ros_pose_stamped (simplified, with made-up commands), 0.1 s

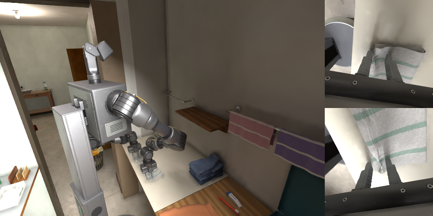R 274 -112 21, 4 -1 -100, 95 -32 4, 30. L 348 161 20, 4 -1 -100, 95 -32 4, 29. Base. Camera -294 -867 874, 66 68 -33, 71 -71 -5
right_pose: {position: {x: 0.2735, y: -0.1122, z: 0.0207}, orientation: {x: 0.811, y: 0.585, z: 0.011, w: 0.016}}
right_gripper: {position: 0.0297}
left_pose: {position: {x: 0.3483, y: 0.1613, z: 0.0202}, orientation: {x: 0.812, y: 0.584, z: 0.013, w: 0.017}}
left_gripper: {position: 0.0288}
base: {forward: 0.0000, left: 0.0000, turn_left: 0.000}

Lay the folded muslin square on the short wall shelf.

right_pose: {position: {x: 0.2651, y: -0.1093, z: 0.0206}, orientation: {x: 0.811, y: 0.585, z: 0.012, w: 0.017}}
left_pose: {position: {x: 0.3417, y: 0.1636, z: 0.0211}, orientation: {x: 0.813, y: 0.583, z: 0.013, w: 0.017}}
left_gripper: {position: 0.0296}
base: {forward: 0.0001, left: 0.0000, turn_left: 0.000}
